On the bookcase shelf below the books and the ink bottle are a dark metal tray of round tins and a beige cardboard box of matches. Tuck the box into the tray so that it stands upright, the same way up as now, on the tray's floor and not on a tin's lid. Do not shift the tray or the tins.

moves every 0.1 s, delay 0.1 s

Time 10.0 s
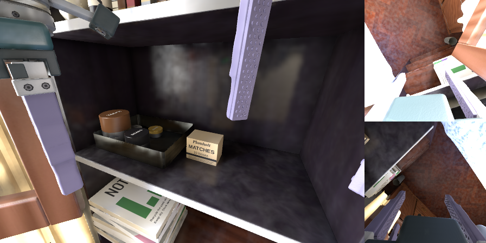C521 R517513272496600501532502405080e562472241 L464531286502600500427502568080e409483275

hold
R500502500 L500502500
R500507500e500507500 L500507500e500507500
R500514500e500514500 L500514500e500515500
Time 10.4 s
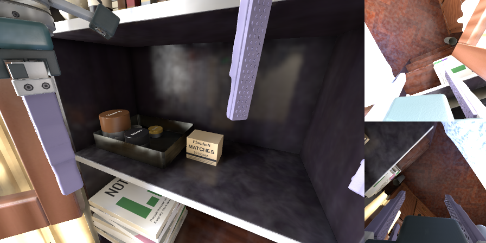C521 R516513272496600501532502405080e562472241 L464531286502600500426502568080e409483275

R500521500e500521500 L500521500e500521500
R500526500e501525500 L500527500e499523499
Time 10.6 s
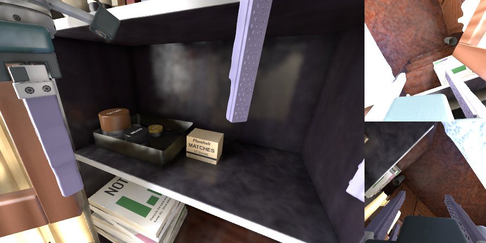C521 R517514272496600501532502405080e562474241 L464532286502600500426502568080e409484275

R500525500e501523500 L500525500e499521499
R500521500e501520500 L500521500e500519500
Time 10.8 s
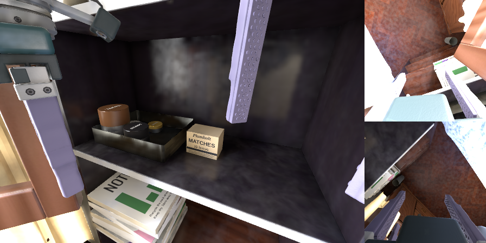C521 R517514274495600501532502405080e562473244 L464532289502600500427502568080e410483278

R500520500e500519500 L500519500e500519500
R500520500e500520500 L500520500e500520500
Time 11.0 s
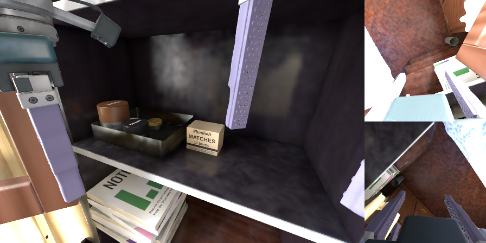C521 R517514270496600501532502405080e562473239 L464532284502600500427502568080e409483273

R500519500e500519500 L500519500e500519500
R500517500e500518500 L500517500e500518500
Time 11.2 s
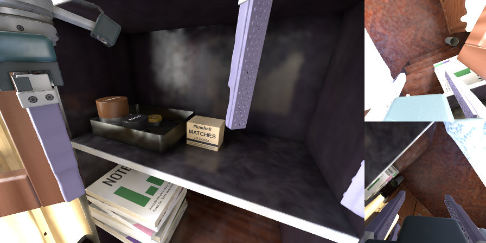C521 R514517272496600501532502405080e559476241 L461535286502600500427502568080e407486275

R500517500e500518500 L500517500e500518500
R500518500e500518500 L500518500e500518500
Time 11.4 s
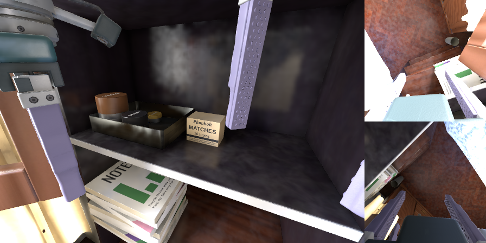C521 R516515273496600501533502406080e562474243 L464533287502600500426502567080e409484275

R500518500e500518500 L500518500e500518500
R500518500e500518500 L500518500e500518500
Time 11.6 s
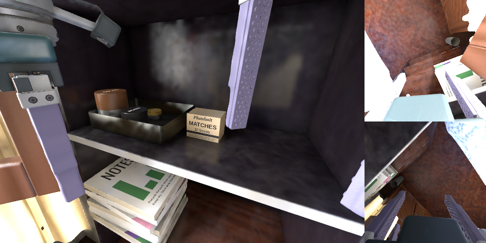C521 R519515271496600501532502405080e564473240 L466532285502600500427502568080e411483274

R500516500e500517500 L500516500e499517501
R500520500e500520500 L500520500e500520500
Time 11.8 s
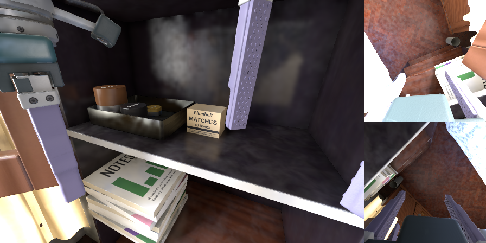C521 R516515274496600501532502405080e561474243 L464533289502600500427502568080e409484278

R500521500e500521500 L500521500e500521500
R500519500e500519500 L500519500e500520500
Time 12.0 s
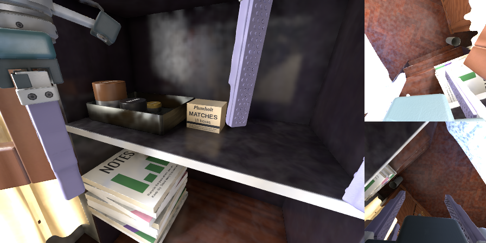C521 R518516273496600501532502405080e563475242 L465534287502600500426502568080e410485276

R500513500e499515500 L500513500e501517501
R500507500e499509500 L500507500e501511501
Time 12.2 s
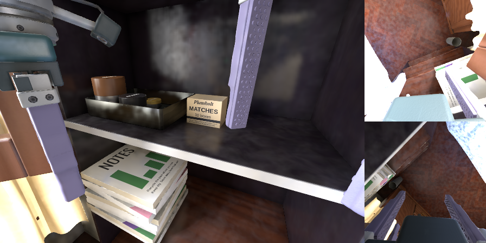C521 R520519275496600501532502405080e566478244 L468537290502600500427502568080e413488279

hold
hold
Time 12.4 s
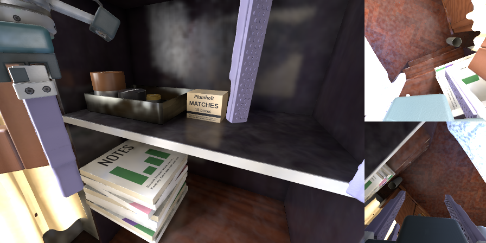C521 R515515272496600501532502405080e560474242 L463533287502600500427502568080e408485276

hold
hold
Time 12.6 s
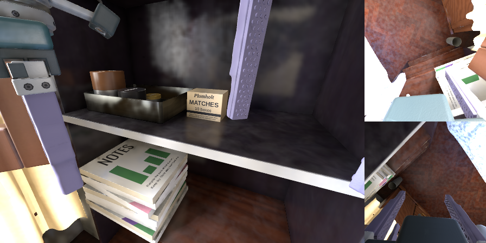C521 R515514272496600501532502405080e560474241 L463532287502600500427502568080e408484276

hold
L502500504502492499460
L505501508504483498460
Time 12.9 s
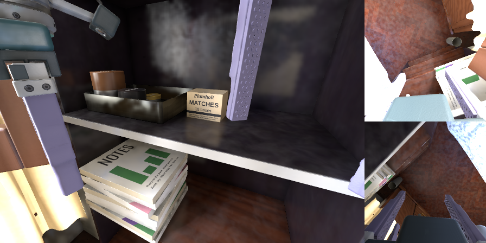C521 R515515272496600501532502405080e560474242 L463532287502600500427502568080e408484276

L509501514507472496460
L512502517508464495500
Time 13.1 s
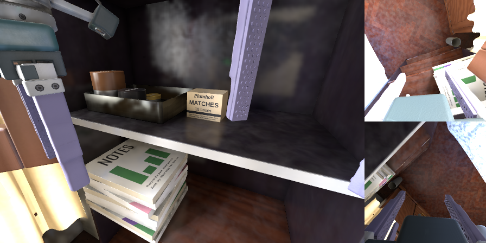C521 R515515272496600501532502405080e560474242 L463532288503600503420501560080e408485276

L513502520509459493500
L513502521509458491460
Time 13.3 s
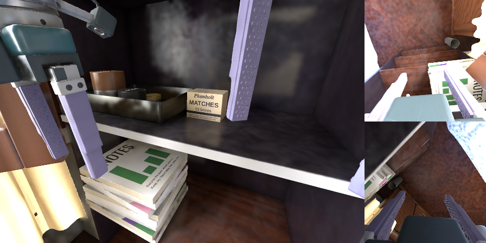C521 R515515272496600501532502405080e560474242 L466533292505599509409501541070e409485277

L513501521510457489460
L514501521509457487460
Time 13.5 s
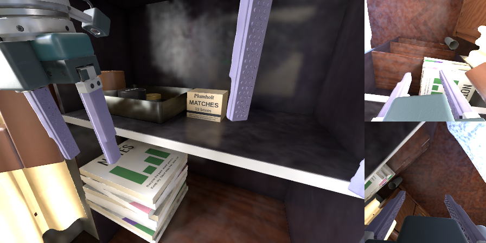C521 R515515272496600501532502405080e560474242 L468533296507598516401505514052e410486278

L515500521508458485466
L515500521508458483500
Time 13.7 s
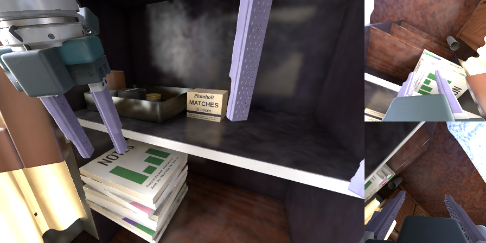C521 R515515272496600501532502405080e560474242 L471533300509596525402513485034e412487278

L515498521508458482500
L515496520507460481500
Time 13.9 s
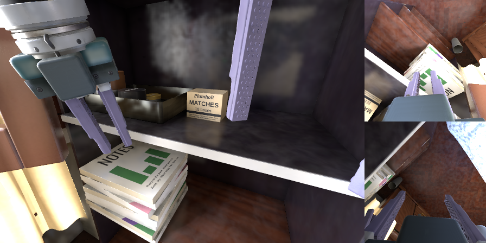C521 R515515272496600501532502405080e560474242 L474533304511594533412524460016e413489279

L515494520506461479500
L515493520506461477500
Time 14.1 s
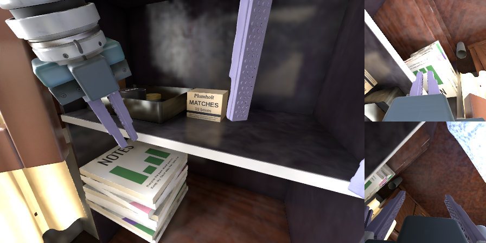C521 R515515272496600501532502405080e560474242 L477533308513591540429537440008e415491280

L516492519506462475500
L517489518506462473500
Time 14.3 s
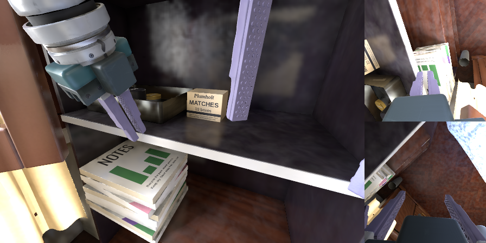C521 R515515272496600501532502405080e560474242 L480531312514587547453548426008e417493281

L517487518505463472500
L518485517505465471500
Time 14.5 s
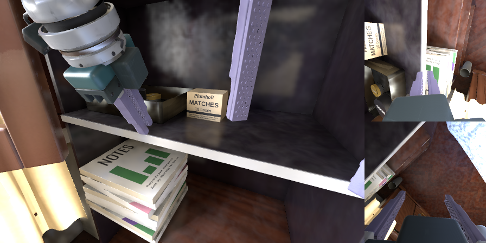C521 R515515272496600501532502405080e560474242 L483529315516582555482557420008e419495281

L518483517504467469500e516510503
L519483517504467468500e517510503
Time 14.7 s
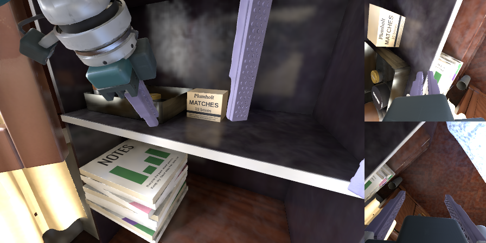C521 R515515272496600501532502405080e560474242 L486527319518577561513560421008e423497282

L518483519504469466500
L519484519504470466500
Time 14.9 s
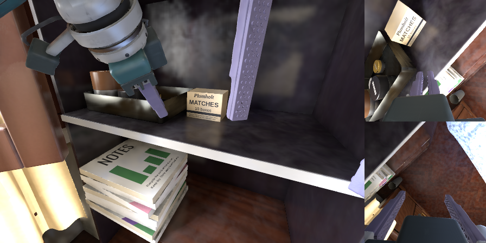C521 R515514272496600501532502405080e560474242 L490523322519571567542556428008e426499282

L518485522503472465500
L520485525503473464500
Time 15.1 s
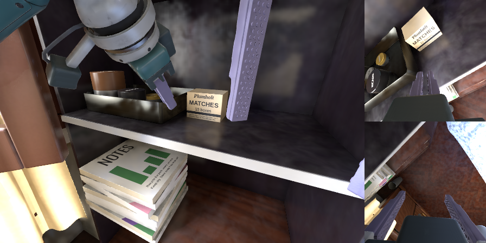C521 R515515272496600501532502405080e560474241 L493520326521565573567545441008e429502282

L521487532503476465500
L524489538503480468500
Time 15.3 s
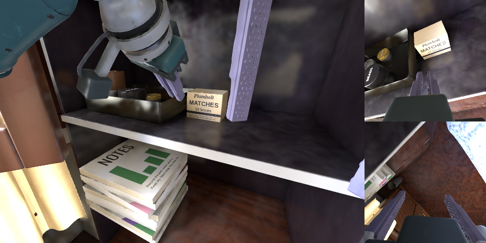C521 R515515272496600501532502405080e560474242 L497517331521559578586527456008e434505282

L525493545502488479500
L526496550
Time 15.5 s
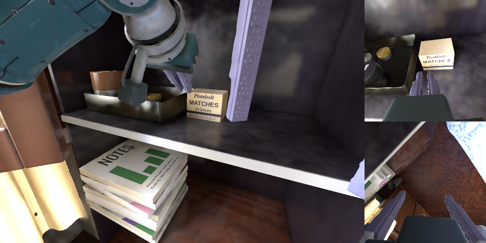C521 R515515272496600501532502405080e560474242 L502515338522553582595508470008e439507282

L525498552
L524499549
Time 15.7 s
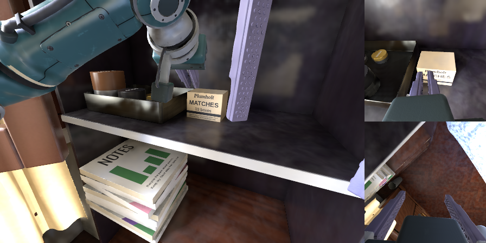C521 R515515272496600501532502405080e560474242 L507514347522550583597500474008e445507282

L519499540
L514499530
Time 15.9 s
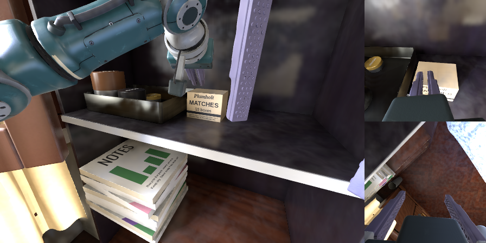C521 R515515272496600501532502405080e560474241 L511514357522550583597500475008e451503284

L508499517
hold
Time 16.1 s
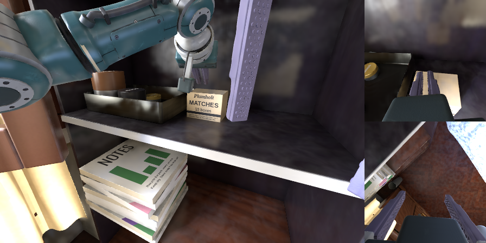C521 R515515272496600501532502405080e560474241 L514514363522550584597500474008e456500284

hold
hold
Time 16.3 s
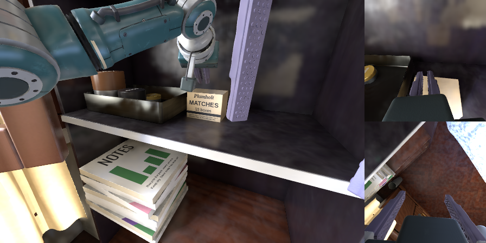C521 R515515272496600501532502405080e560474241 L515514365522550584597500474008e458499284

hold
hold
Le504506497
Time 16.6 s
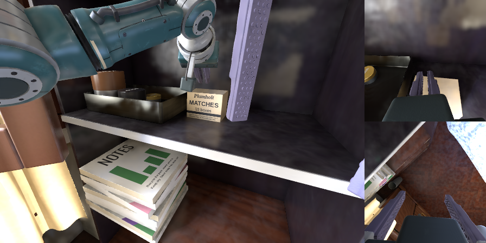C521 R515515272496600501532502405080e560474241 L515514365523550584596500474008e458499284

Le509511494
Le513514491
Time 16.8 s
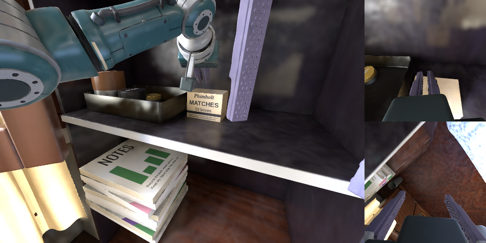C521 R515515272496600501532502405080e560474241 L515514365523550584596500474008e458500284

Le514513490
Le515511490
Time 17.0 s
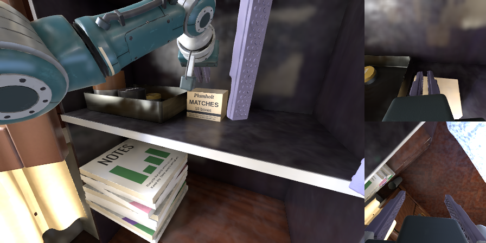C521 R515514272496600501532502405080e560474242 L515514365523550583596500473008e460502283

Le515510489
Le513507491
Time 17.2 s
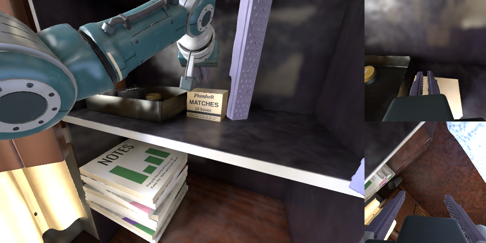C521 R515514272496600501532502405080e560474242 L515514365523550583596500473008e463505281

hold
L500500500
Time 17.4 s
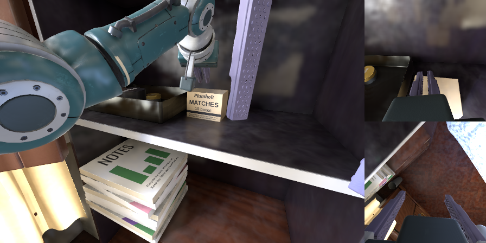C521 R515514272496600501532502405080e560474242 L515514365523550583596500473008e466506279

hold
hold
hold
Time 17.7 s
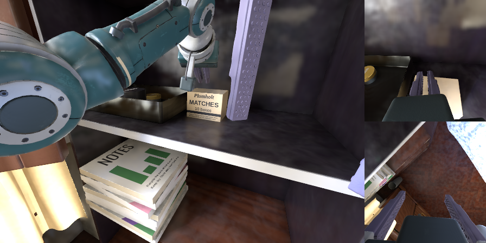C521 R515514272496600501532502405080e560474241 L515514365523550584596500474008e466506278

L493502508500504500500
L487505516500507500500
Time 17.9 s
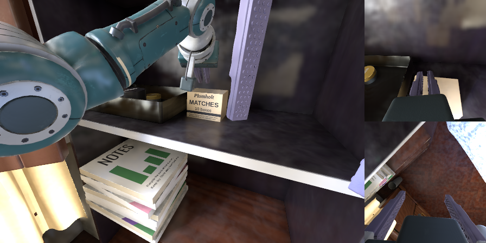C521 R515514272496600501532502405080e560474241 L515514365523550583596500473008e466506278

L487510524500507500500
L494514526500505500500
